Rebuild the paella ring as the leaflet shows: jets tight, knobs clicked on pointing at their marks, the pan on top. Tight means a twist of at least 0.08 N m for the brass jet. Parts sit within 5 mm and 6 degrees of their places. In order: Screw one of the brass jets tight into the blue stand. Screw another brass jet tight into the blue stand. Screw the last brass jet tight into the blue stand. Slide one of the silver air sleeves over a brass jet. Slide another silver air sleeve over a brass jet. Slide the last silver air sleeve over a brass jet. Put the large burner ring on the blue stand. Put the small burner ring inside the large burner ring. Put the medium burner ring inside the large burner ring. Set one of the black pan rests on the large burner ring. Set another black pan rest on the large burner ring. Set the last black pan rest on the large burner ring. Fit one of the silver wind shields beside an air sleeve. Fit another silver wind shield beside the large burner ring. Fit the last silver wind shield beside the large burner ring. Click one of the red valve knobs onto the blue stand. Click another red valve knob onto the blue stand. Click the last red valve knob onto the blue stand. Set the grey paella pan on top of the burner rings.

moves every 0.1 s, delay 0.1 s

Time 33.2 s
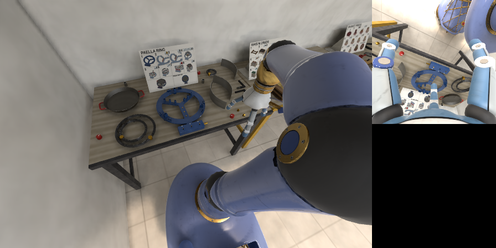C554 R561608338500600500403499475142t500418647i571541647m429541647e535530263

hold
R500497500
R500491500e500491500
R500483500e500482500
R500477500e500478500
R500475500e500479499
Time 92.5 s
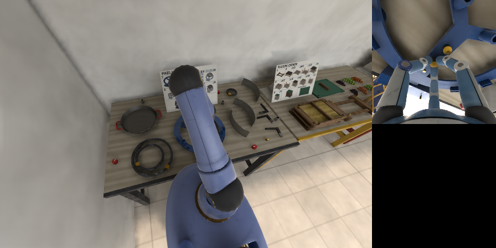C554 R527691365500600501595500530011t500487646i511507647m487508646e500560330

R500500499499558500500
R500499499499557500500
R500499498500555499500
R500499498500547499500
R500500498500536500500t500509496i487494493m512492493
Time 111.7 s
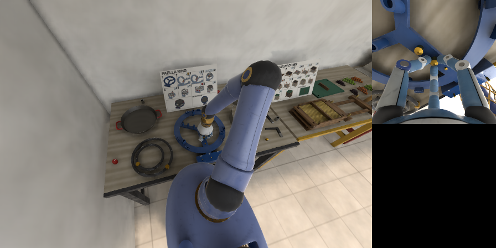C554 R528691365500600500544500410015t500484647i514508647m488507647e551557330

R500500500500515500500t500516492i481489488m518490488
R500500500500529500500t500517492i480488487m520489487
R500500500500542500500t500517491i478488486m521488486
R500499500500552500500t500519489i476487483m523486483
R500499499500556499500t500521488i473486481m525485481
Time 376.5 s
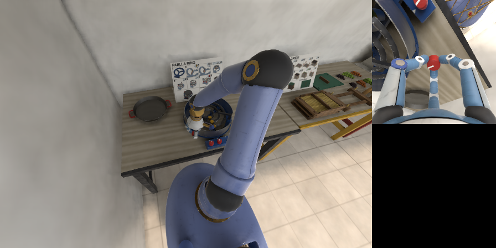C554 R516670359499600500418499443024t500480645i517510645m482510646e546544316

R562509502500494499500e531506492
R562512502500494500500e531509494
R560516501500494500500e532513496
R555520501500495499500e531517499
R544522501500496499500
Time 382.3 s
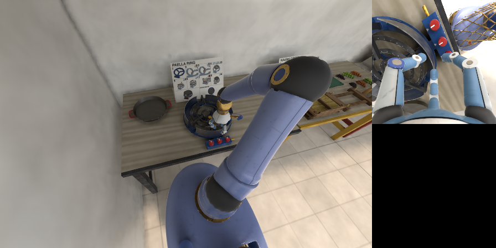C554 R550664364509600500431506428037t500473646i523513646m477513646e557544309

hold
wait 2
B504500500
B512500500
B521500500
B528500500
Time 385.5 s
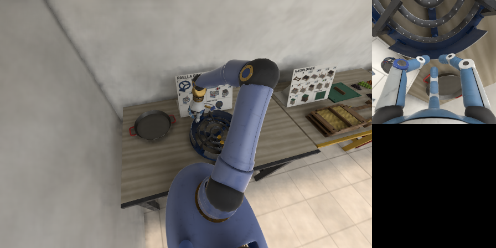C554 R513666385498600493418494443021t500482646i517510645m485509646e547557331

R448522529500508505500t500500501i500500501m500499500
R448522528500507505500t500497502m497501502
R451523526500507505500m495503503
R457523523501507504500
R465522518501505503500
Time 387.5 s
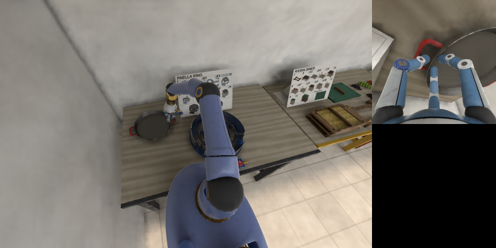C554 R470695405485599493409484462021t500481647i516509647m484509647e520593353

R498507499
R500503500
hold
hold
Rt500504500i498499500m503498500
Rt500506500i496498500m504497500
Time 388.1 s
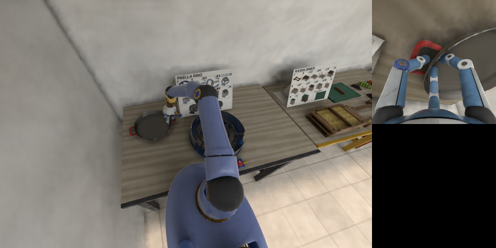C554 R469698404484599493409483462021t500481647i516509647m484509647e520594353

R500500500500500501500t500506500m505497500
Rt500506500i496497500m505497500
Rt500506500i496497500m505497500
Rt500501499i495497500m505497499
Ri495497500m506496499
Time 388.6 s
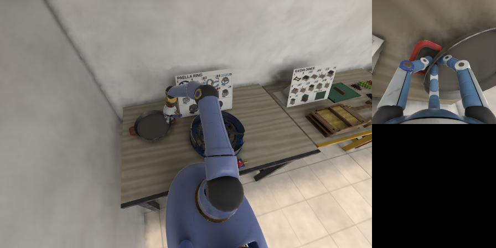C554 R469698405483598493409482462009t500488648i512507647m489507647e520594353

Ri495496499m505496499
Ri495496499m505496499
Rt500506497i494495496m505495496
Rt500515492i483489487m517489487
Rt500524486i473484477m526484477
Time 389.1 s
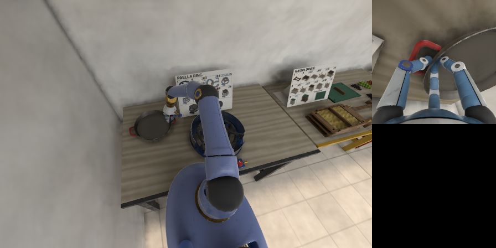C554 R469698404483598493409482462002t500488647i507505647m494504647e520594353

Rt500525484i471483474m528483474
Ri472483475
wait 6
R500498500500500500500
R501498500499500502500
R501498500498500504500
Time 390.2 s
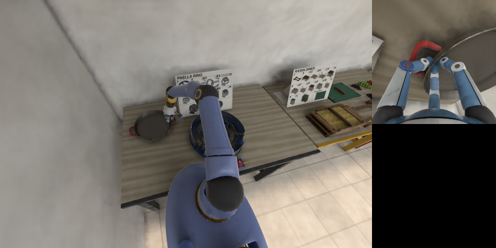C554 R469698404482598493409481463000t500490646i505505646m495504646e521594353

R501498501498500505500
R502497501498500506500
R502497501498500506500
R502498501497500506500
R501498500497500506500
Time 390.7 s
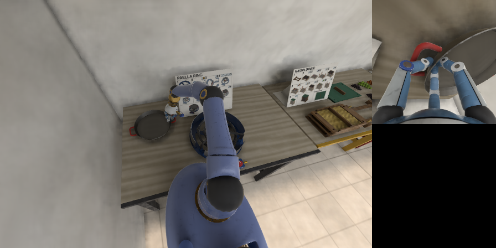C554 R469697405473596489411471464000t500490646i505504646m496504646e526596354

R501497500498500507500
R502496500498500507500
R502496500497500507500
R501496500497500507500
R501494500498500506500t500526483
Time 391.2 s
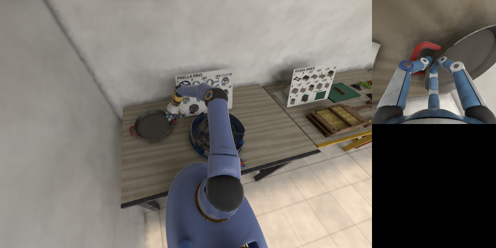C554 R470696405463592485415460465000t500488647i505502645m495501645e532600355

R501491500498500505500
R502485499
R505477498
R512473496
R520473494499501503500
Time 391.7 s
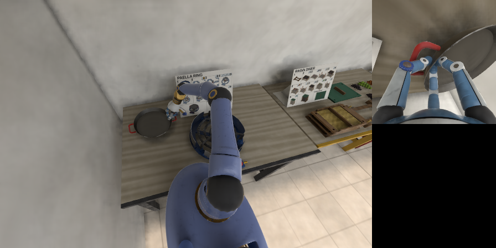C554 R471690404460590484417457466000t500488647i505501645m495501645e535597354

R529473491e531479490
R537472489499501502500e535478487
R540472489499502502500
R541472490
R542472490498501502500i473486476
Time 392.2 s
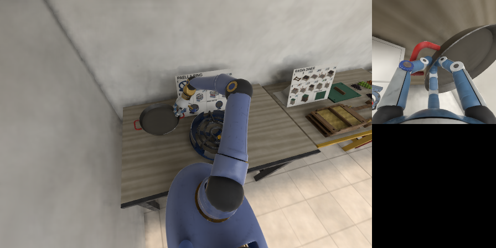C554 R487676400459590486416457468000t500487647i505501645m495501645e550582347

R543472490498501502500
R543473490498501502500
R542475491498501502500
R543478490499501502500
R546480489499501502500
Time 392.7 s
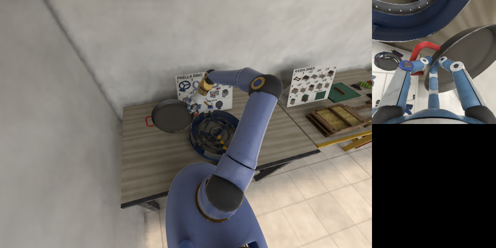C554 R510662395459590486415457470000t500487647i505501645m495501645e564571335

R547484489499502502500
R547489489
R547492488498501502500
R547496488498501502500
R548500487499502502500
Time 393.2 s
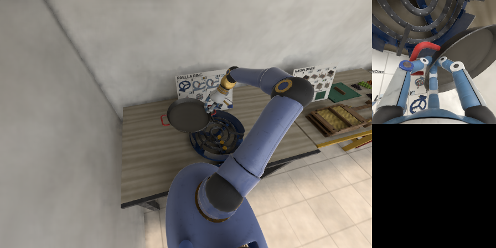C554 R535655388459590488414457473000t500487647i505501645m495501645e575565323

R548504487
R548505487499501502500e521509485
R547506487499501502500e520511486
R544507488499501501500e518511488
R541508490499502501500
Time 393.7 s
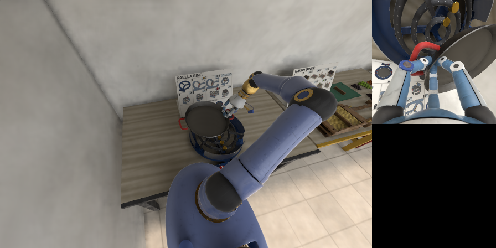C554 R562657381459590489413457475000t500488647i505501645m495501645e585567314

R534510492
R526511494
R516508496
R509504497
hold
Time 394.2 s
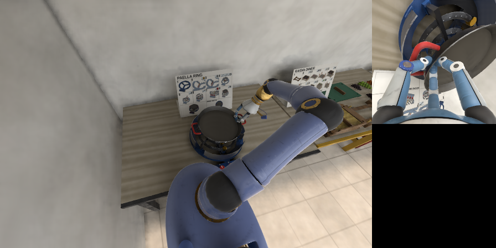C554 R579663378459591489412458477000t500487647i505501645m495501645e591573311

R501499499
R500499500500501503500
hold
R500498500499500503500
hold
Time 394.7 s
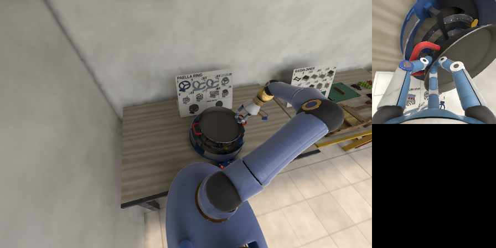C554 R580664377459590490412457478000t500487647i505501645m495501645e592574311

hold
R499500499
R498503499499500501500
R498506499498500499500
R497508499498500497500
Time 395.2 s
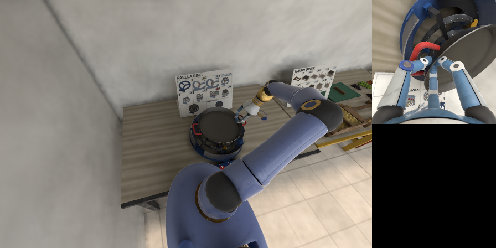C554 R579665377459591489412458478000t500487647i505501645m495501645e591574312

R497508499500500494500
R498506499501499493500
R499504499502500492500
R500504499502500491500
R498503499502500493500
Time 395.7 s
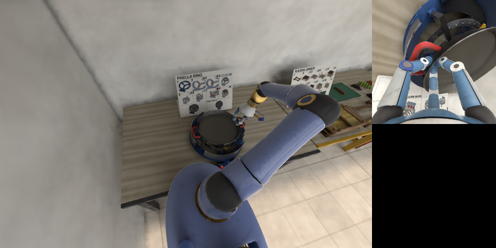C554 R579670377472595490407470477000t500488647i505502645m495502645e588570313

R498502499501500495500
R499501500
R499500500
hold
hold
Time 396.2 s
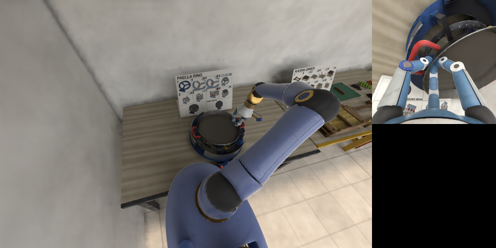C554 R578671377479597491405478477000t500488647i505502645m495502645e585567314

R500500499
R501500499501499499500
R502499499
R502499499500499499500
hold
hold
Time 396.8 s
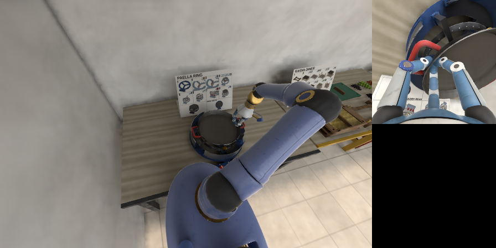C554 R579671376480598491406478475000t500488647i504503645m495502645e585567313

hold
R500498500499500502500
hold
Rm528485476
hold
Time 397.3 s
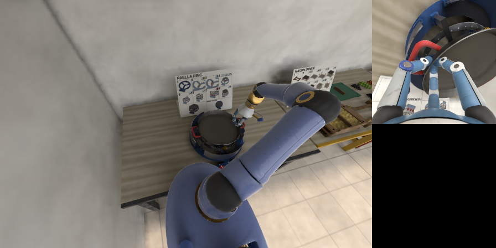C554 R579671376478597490406476476000t500488647i504502645m495502645e586568313

R500501500501500497500
Rt500522486i478488481m523488481
Rt500510494i492496493m509496493
Rt500498498i507504500m494505500
Rt500495500i510506502m490507502
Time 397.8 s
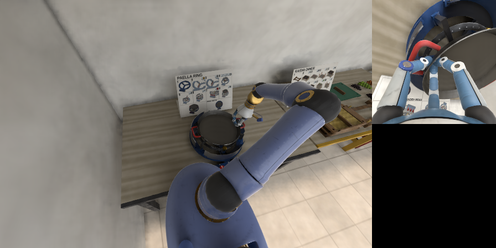C554 R579671376480598491405478476001t500487647i505503645m495503645e585567314

Rt500494500
Ri506503502
Rt500499500
hold
R501498500
R503495501501500498500
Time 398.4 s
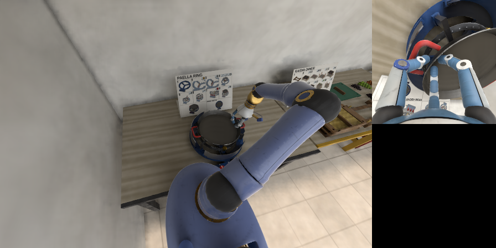C554 R579671376480598491405479476019t500482647i515509647m485509647e585567314

R505489501
R507483501
R509478501
R509475502
R509469503
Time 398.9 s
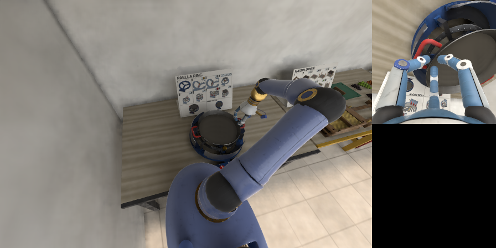C554 R582664377482598492405480476019t500482647i515509647m485509647e584563311

R508464503t500499500i501501500m499500500
R507460502t500494500i506503500m494503500
R507458501t500488500i511506500m489506500
R507463501t500484500i514508500m486508500
R505471501t500483500i516509500m484509500
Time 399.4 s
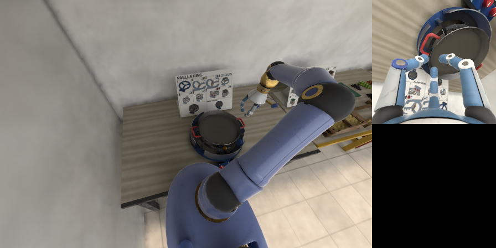C554 R587643378482598492405481475030t500476647i520511647m481511647e580557308

R503479501t500486500i513508500m487508500
R502487501
R501494501
R500498500i502501500
Rm499500500
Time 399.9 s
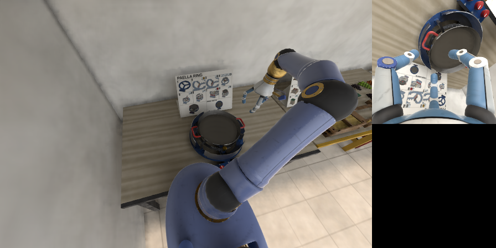C554 R588633379482598492405480475069t500457647i537521647m464521647e578555307

hold
hold
hold
hold
hold
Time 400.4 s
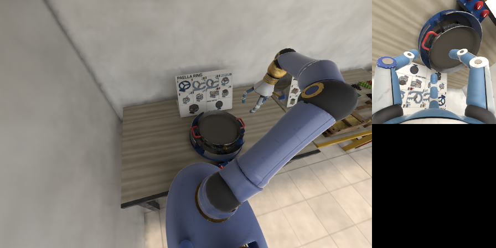C554 R588633379482598492405480475069t500457647i537522647m463521647e578555307

hold
hold
hold
hold
hold
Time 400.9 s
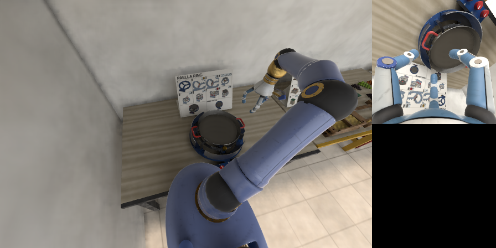C554 R588633379482598492405480475069t500457647i537522647m463521647e578555307

done
